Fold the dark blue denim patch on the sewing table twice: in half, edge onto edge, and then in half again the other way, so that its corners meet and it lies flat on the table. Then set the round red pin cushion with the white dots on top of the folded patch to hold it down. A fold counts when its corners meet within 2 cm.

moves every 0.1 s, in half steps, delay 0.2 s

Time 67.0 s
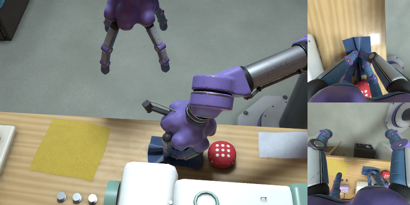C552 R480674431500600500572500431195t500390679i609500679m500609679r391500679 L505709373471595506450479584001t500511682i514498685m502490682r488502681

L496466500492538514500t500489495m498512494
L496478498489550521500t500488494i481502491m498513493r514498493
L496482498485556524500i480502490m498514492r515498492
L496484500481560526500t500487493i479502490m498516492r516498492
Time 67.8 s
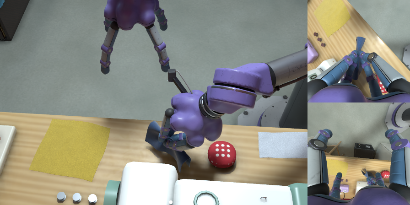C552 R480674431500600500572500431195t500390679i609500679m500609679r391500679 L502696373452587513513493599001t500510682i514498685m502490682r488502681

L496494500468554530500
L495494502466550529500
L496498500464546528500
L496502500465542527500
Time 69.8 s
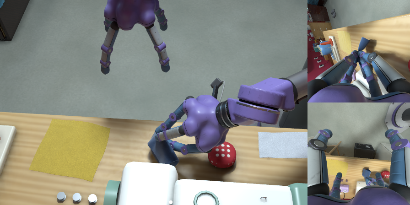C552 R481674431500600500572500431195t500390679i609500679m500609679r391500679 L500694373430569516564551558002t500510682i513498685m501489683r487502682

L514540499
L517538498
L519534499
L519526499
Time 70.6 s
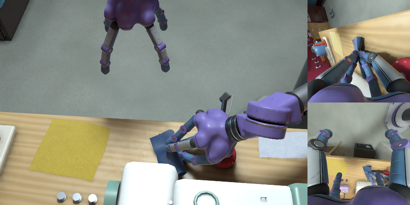C552 R480674431500600500572500431195t500390679i609500679m500609679r391500679 L507708372430569516564551558002t500510682i513498685m501489683r487502682

L503500499t500522500i518502499m499479500r480498499
L497498501t500532499i532502495m499467498r470498499
L497496501t500532497i534501496m500465497r468499498
L497498501t500524498i527500497r478500498
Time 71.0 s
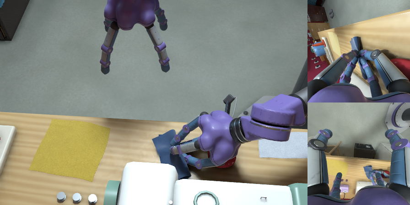C552 R480674431500600500572500431195t500390679i609500679m500609679r391500679 L509710372430569516564551558011t500516681i514499684m500486681r484501681

Lt500519499i512500498r483500499
L499506502t500516501m500496500r487501500
L501506503t500514502i501500499r488501501
L510500503t500511502i497500499m500501500r494501501
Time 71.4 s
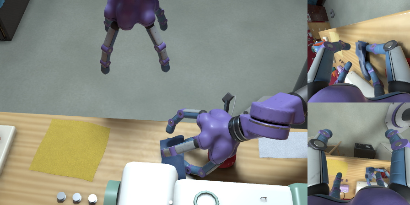C552 R481673431500600500572500431195t500390679i609500679m500609679r391500679 L508708372429569516563551558074t500545676i548500680m500452679r455499677

L521496502t500501502i492500498m500506498r504501500
L527492501t500495501i489500497m500509497r511501498
L525488500r511500498
L522482501r507500499
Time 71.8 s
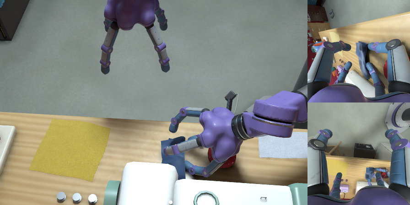C552 R481673431500600500572500431195t500390679i609500679m500609679r391500679 L511706373430570516564551558077t500551677i544500678m500454678r451500678

L518480501501500498500t500502501i510500502m500492502r494500502
L490470497503494481500i511500503
L459458492506488464500
L442462489500484457500m500497501r497500501
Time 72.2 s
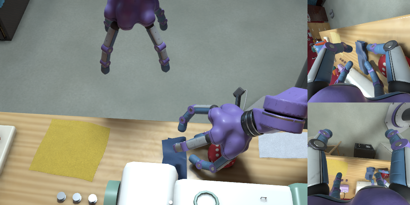C552 R481673431500600500572500431195t500390679i609500679m500609679r391500679 L515703373431571516564549559071t500547678i542500677m500456677r456500677

L444478490497482455500
L450490491495484459500
L458498493493488467500
L467508494489490474500
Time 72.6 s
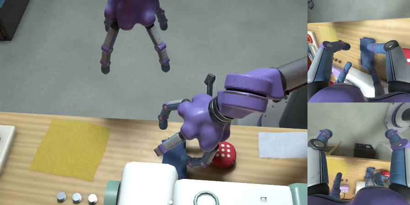C552 R481673431500600500572500431195t500390679i609500679m500609679r391500679 L505698370453588510569529567078t500548678i548500679m500451679r452500679

L471512495489492478500
L476510498491494484500
L488504498
hold
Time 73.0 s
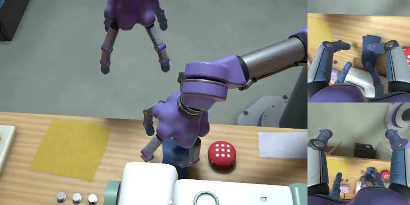C552 R480674431500600500572500431195t500390679i609500679m500609679r391500679 L498700369470595502569520570078t500548678i548500679m500451679r451500679

L500500500
L500500500500500500500
hold
hold
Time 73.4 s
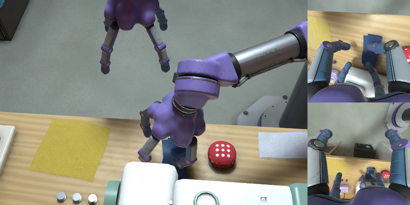C552 R480674431500600500572500431195t500390679i609500679m500609679r391500679 L498700368472596500569520570078t500548678i548500679m500451679r451500679

L502502496t500506500i505500500m500495500r495500500
L504504493501498503500t500518500i517500500m500483500r483500500
L504506488500498504500t500518500i519500500m500482500r482500500
L505506487500500504500r486500500
L503504486500500504500
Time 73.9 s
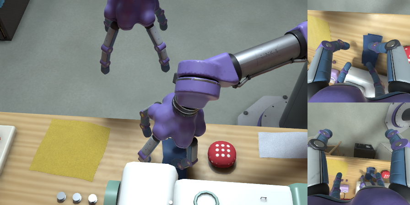C552 R480674431500600500572500431195t500390679i609500679m500609679r391500679 L498700368472596500568520571090t500555679i554500679m500446679r446500679

L504506488
L504508493501500503500
L503510495500500504500
L502510496
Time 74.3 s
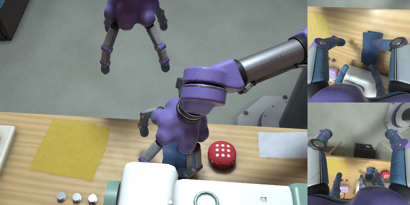C552 R480674431500600500572500431195t500390679i609500679m500609679r391500679 L499701365469595500567522571115t500567678i567500679m500433679r433500679

L499508497
L499508497
L501510498
L500510500
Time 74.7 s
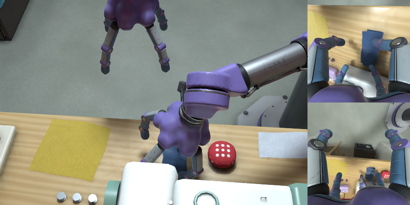C552 R480674431500600500572500431195t500390679i609500679m500609679r391500679 L499703364467594500567523571115t500567678i568500679m500433679r433500679

L499512502
L500512500
L500510500
L500508500
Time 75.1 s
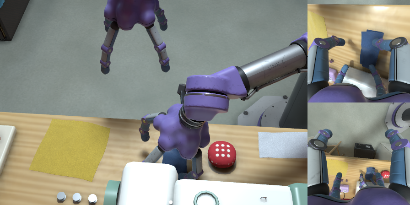C552 R480674431500600500572500431195t500390679i609500679m500609679r391500679 L499705364467595500567523571115t500567678i568500679m500433679r433500679

L500508500
hold
hold
L500500500
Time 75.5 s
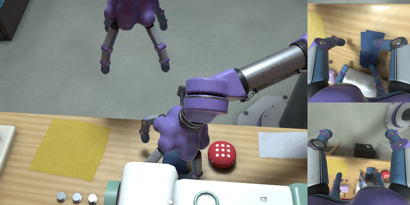C552 R480674431500600500572500431195t500390679i609500679m500609679r391500679 L499707364467595500567523571115t500567678i568500679m500433679r433500679

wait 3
L500502500500502500500
L501502503500506500500
L500500504500508500500
L500500504500510500500
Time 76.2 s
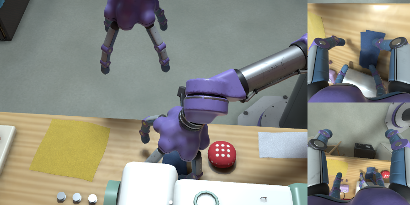C552 R481674431500600500572500431195t500390679i609500679m500609679r391500679 L499708364467595500567523570115t500567678i568500679m500433679r433500679

L500500504500510500500
L502500505500512500500
L502500505500512500500
L503500504500510500500
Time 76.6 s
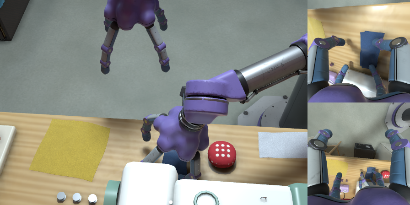C552 R480674431500600500572500431195t500390679i609500679m500609679r391500679 L499708365467594502571523566115t500567678i568500679m500433679r433500679

L501500503500510500500
L500500504500508500500
hold
hold
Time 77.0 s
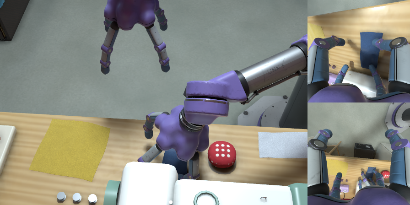C552 R481673431500600500572500431195t500390679i609500679m500609679r391500679 L499708366467594505577523560115t500567678i568500679m500433679r432500679

hold
L500500500500504500500
L501500503500508500500
L501500503500510500500
L502500505500510500500
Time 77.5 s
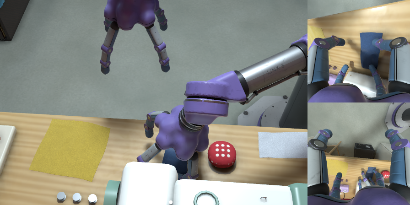C552 R480674431500600500572500431195t500390679i609500679m500609679r391500679 L499708367468594506578523558115t500567678i568500679m500433679r432500679

L500500504500510500500
L500498504500508500500
L500492500
L502490501501502498500t500494500i494500500m500506500r506500500
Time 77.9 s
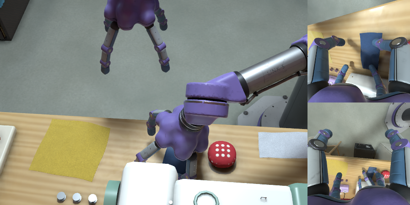C552 R481673431500600500572500431195t500390679i609500679m500609679r391500679 L499708368468594508582523552115t500567678i568500679m500433679r432500679

L502484501t500488500i488500500m500512500r512500500
L500480500t500488500i488500500m500512500r512500500
L500488500500498500500t500489500i488500500m500512500r512500500
L499496497499496497500t500499500i497500499m500502500r503500499
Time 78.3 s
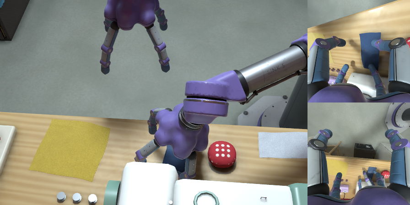C552 R480674431500600500572500431195t500390679i609500679m500609679r391500679 L500706368469595509584523550105t500562679i563500679m500437679r437500679

L499502497500496496500t500496499i492500498m500507498r507500498
L499500497499496497500t500499500i498500500m500501500r502500500
L501502498497494496500t500496499i494500499m500506499r506500499
L501500498497494496500t500497501i498500501m500502501r502500501
